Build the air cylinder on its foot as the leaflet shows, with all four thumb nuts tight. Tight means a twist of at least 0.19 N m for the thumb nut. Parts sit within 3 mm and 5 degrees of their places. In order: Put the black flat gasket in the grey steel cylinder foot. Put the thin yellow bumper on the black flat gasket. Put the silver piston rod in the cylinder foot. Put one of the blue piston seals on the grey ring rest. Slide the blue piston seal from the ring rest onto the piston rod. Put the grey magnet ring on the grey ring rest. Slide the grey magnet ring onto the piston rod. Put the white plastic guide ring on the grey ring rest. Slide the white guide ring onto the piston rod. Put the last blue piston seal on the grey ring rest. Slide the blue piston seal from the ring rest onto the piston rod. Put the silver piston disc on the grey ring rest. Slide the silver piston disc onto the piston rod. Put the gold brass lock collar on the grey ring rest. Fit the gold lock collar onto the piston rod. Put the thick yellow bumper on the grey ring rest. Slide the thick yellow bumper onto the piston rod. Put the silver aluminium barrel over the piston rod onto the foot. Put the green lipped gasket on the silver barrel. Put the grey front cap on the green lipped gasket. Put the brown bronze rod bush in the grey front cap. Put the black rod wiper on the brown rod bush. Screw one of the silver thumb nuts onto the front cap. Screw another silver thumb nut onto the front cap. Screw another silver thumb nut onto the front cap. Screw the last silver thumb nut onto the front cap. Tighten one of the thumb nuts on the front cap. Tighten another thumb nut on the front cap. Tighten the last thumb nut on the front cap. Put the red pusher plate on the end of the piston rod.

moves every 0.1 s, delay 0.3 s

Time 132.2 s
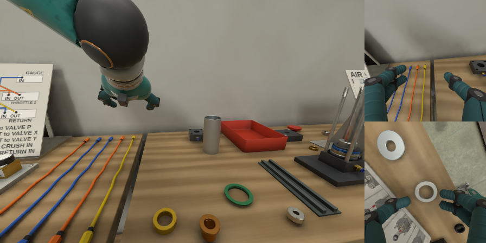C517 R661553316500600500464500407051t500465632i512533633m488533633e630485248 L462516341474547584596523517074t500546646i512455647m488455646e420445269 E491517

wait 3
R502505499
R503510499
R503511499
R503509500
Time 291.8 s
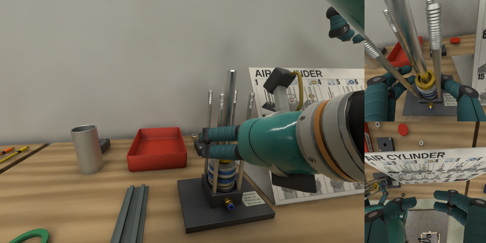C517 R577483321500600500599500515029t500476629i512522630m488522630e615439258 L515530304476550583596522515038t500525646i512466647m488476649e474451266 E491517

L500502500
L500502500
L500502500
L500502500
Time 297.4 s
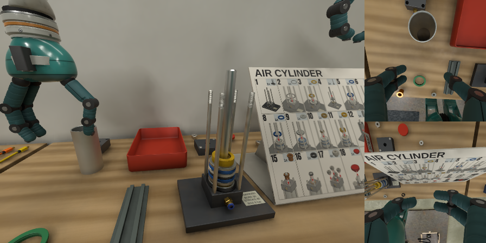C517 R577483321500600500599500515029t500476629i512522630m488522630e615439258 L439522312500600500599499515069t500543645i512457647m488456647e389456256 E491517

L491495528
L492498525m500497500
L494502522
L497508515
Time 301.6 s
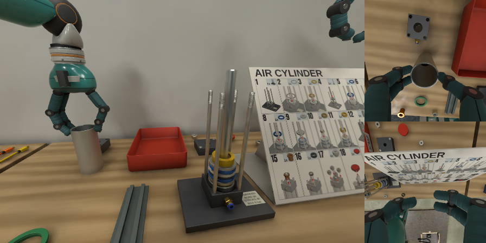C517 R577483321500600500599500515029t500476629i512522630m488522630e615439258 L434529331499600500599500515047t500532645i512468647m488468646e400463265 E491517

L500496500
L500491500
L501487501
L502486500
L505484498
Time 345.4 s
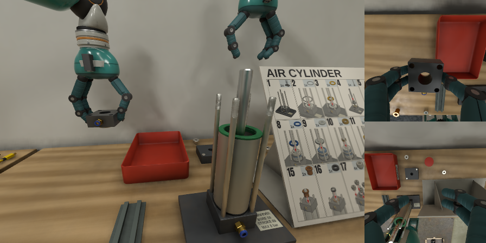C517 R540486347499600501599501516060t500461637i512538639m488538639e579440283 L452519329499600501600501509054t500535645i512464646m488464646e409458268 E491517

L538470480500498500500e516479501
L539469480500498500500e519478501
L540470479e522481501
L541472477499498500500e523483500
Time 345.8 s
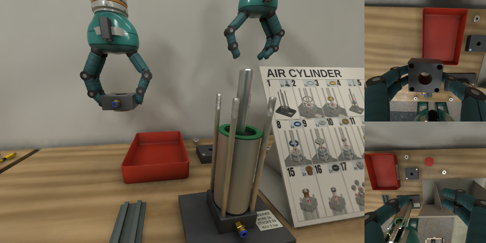C517 R540486347499600501599501516060t500461637i512538639m488538639e579440283 L467506320500600501599500511054t500535645i512464646m488464646e414450268 E491517

L541474475500498500500
L543476474500498500500
L544477474
L544479476500499500500
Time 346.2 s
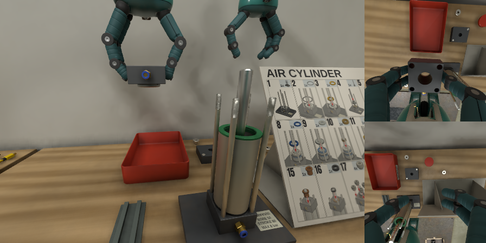C517 R540486347499600501599501516060t500461637i512538639m488538639e579440283 L485494311499600501599501514054t500535645i512464646m488464646e424442268 E491517

L542485476500499499500
L540491477500499499500
L534502481499499500500
L527511486
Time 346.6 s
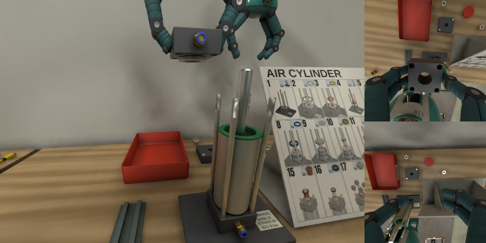C517 R540486347499600501599501516060t500461637i512538639m488538639e579440283 L504486300500600501599500516054t500535645i512464646m488464646e437437268 E491517

L514521494
L504525499
L499525501
L499520500
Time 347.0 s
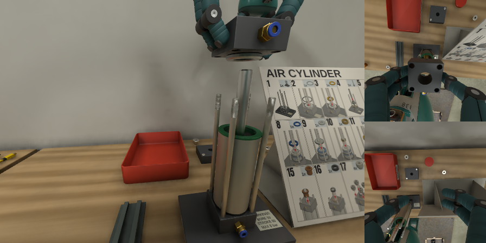C517 R540486347499600501599501516060t500461637i512538639m488538639e579440283 L516490293499600500599501517054t500535645i512464646m488464646e446438268 E491517

L500511500
hold
hold
hold
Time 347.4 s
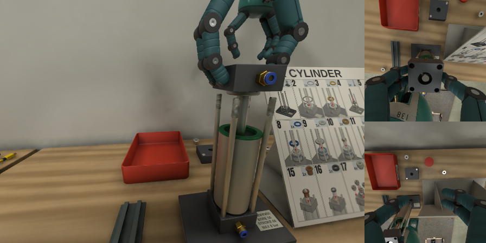C517 R540486347499600501599501516060t500461637i512538639m488538639e579440283 L516499294499600500599501517054t500535645i512464646m488464646e445442270 E491517

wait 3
L500497501
hold
L500498501
hold
hold
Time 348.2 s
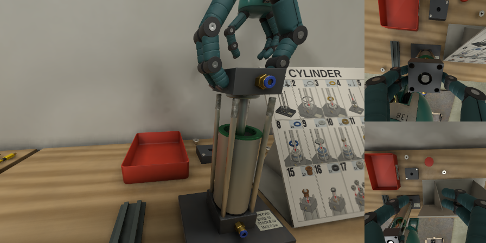C517 R540486347499600501599501516060t500461637i512538639m488538639e579440283 L515498294500600500599500517054t500535645i512464646m488464646e445442270 E491517

L500500499
L500501498
L501502498
L501502499
L500502500
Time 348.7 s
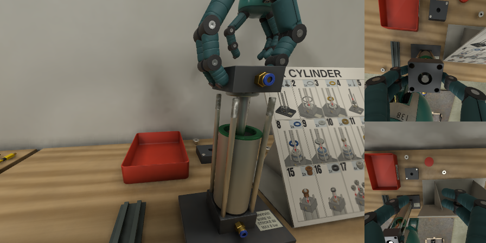C517 R540486347499600501599501516060t500461637i512538639m488538639e579440283 L516498294499600500599501517054t500535645i512464646m488464646e445442270 E491517

L500503500
L500504500
L500505500
L500505500
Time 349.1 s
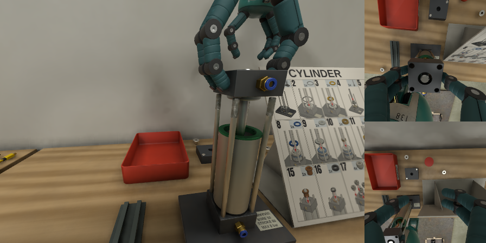C517 R540486347499600501599501516060t500461637i512538639m488538639e579440283 L516500294499600500599501517054t500535645i512464646m488464646e445442270 E491517

L500505499
L500504499
L500504500
L500504500
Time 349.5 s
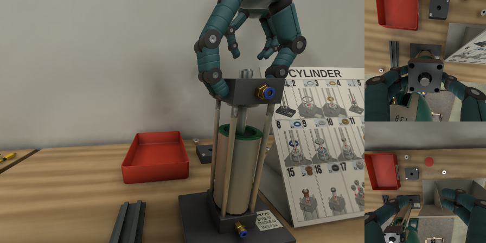C517 R540486347499600501599501516060t500461637i512538639m488538639e579440283 L516502293500600500599501517054t500535645i512464646m488464646e445444271 E491517

L500505499
L500505499
L500504500
L501504500
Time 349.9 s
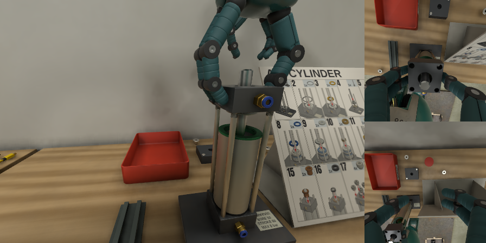C517 R540486347499600501599501516060t500461637i512538639m488538639e579440283 L516504293499600500599501517054t500535645i512464646m488464646e445445271 E491517

L501504500
L500504500
L500505500
L500505500
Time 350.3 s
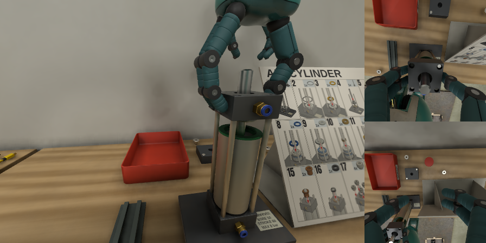C517 R540486347499600501599501516060t500461637i512538639m488538639e579440283 L516507293499600500599501517054t500535645i512464646m488464646e445446271 E491517

L500505500
L499505500
L500505500
L500504500
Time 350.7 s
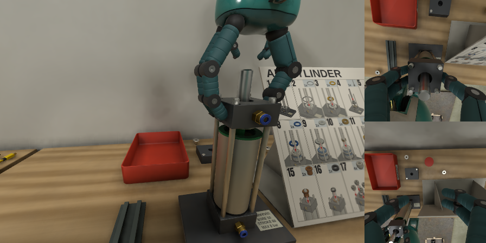C517 R540486347499600501599501516060t500461637i512538639m488538639e579440283 L516509293499600500599501517054t500535645i512464646m488464646e445447272 E491517

L500505499
L500505499
hold
L500502500499500500500
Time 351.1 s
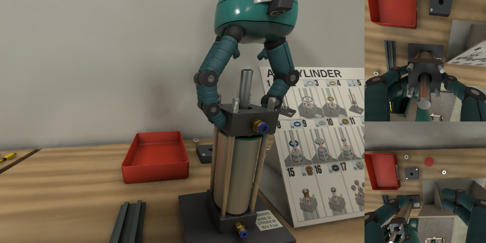C517 R540486347499600501599501516060t500461637i512538639m488538639e579440283 L516511293499600500599501517054t500535645i512464646m488464646e444448272 E491517

Lt500474493m500522495
hold
hold
Rt500495504i500505503m500505503
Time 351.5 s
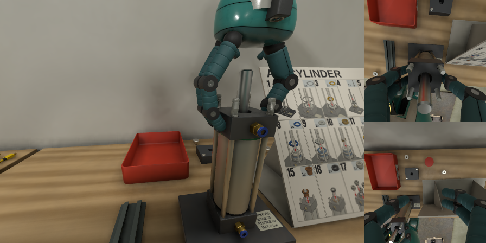C517 R540486347499600501599501516060t500461637i512538639m488538639e579440284 L516512293500600499599501517054t500535645i512464646m488464646e445449272 E491517

Rt500483509i500516508m500516508
Rt500474509i500527508m500527508
Rt500474504i500524505m500524505
Ri500519500m500518500
Rm500509499
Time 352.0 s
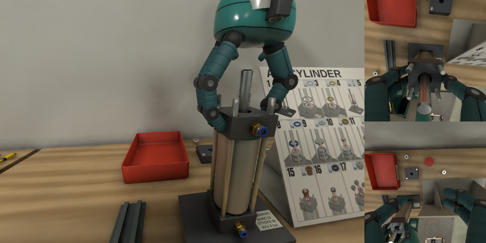C517 R540486347499600501599501516083t500449644i512550645m488550645e579440284 L516512293500600499599501517054t500535645i512464646m488464646e445449272 E491517

Rt500494499
Rt500496499i500501500
Rm500501500
R500499500 L500499500
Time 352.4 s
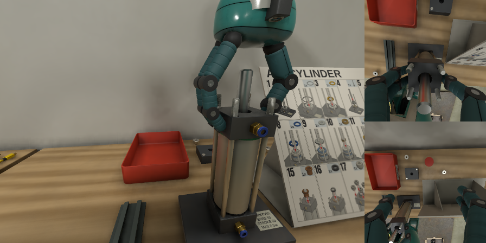C517 R540486347499600501599501516126t500428646i512573646m488573647e579440284 L516512293500600499599501517054t500535645i512464646m488464646e445449272 E491517

hold
hold
hold
Rt500503500i500497500m500497500 L500500500t500477495i500519497m500519496
Rt500512500i500489500m500489500 L500501500t500490499i500508499m500508499
